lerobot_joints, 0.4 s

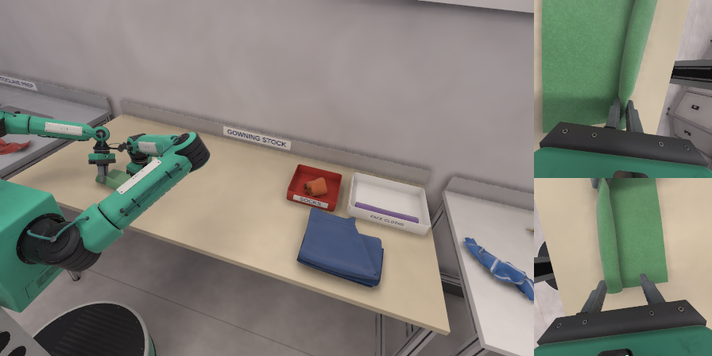R joints 113 28 -119 104 -67 58 -24, 556 -66 71, -2 21 -98, 100 -2 -3, 61. L joints 99 31 -113 87 -50 83 -42, 550 130 30, -49 -19 -85, -87 3 50, 11. Torso joints 531. Base. Camera -243 -822 901, 76 17 -62, 27 -96 7
{"right_j1.pos": 113.3, "right_j2.pos": 28.3, "right_j3.pos": -119.1, "right_j4.pos": 104.2, "right_j5.pos": -66.8, "right_j6.pos": 58.2, "right_j7.pos": -24.0, "right_grip.pos": 56, "left_j1.pos": 99.2, "left_j2.pos": 31.0, "left_j3.pos": -113.0, "left_j4.pos": 87.1, "left_j5.pos": -50.4, "left_j6.pos": 83.0, "left_j7.pos": -42.3, "left_grip.pos": 10, "t1.pos": 530.5, "forward.pos": 0.0, "left.pos": 0.0, "turn_left.pos": 0.0}

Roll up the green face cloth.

{"right_j1.pos": 117.3, "right_j2.pos": 28.2, "right_j3.pos": -122.8, "right_j4.pos": 110.6, "right_j5.pos": -76.6, "right_j6.pos": 51.5, "right_j7.pos": -15.9, "right_grip.pos": 56, "left_j1.pos": 95.6, "left_j2.pos": 27.1, "left_j3.pos": -112.4, "left_j4.pos": 77.5, "left_j5.pos": -43.3, "left_j6.pos": 93.2, "left_j7.pos": -44.8, "left_grip.pos": 6, "t1.pos": 529.8, "forward.pos": 0.0, "left.pos": 0.0, "turn_left.pos": 0.0}
